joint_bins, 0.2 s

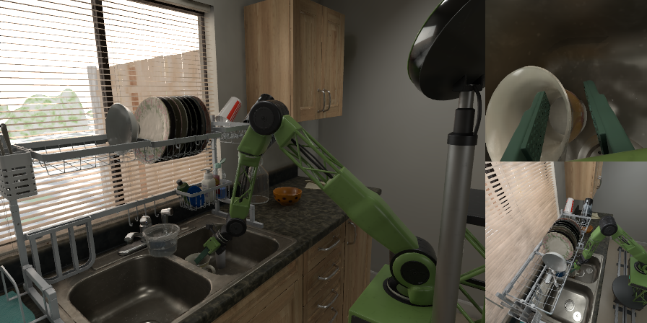R joints -17 42 124 -26 -31 30, 818 289 830, 56 41 -72, 34 -91 -25, 42. Torso joints 577. Base. Camera -156 1072 1507, 65 -73 -20, -75 -66 -3

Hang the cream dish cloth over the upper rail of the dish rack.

129 124 132 127 128 128 103 128 128 128 128
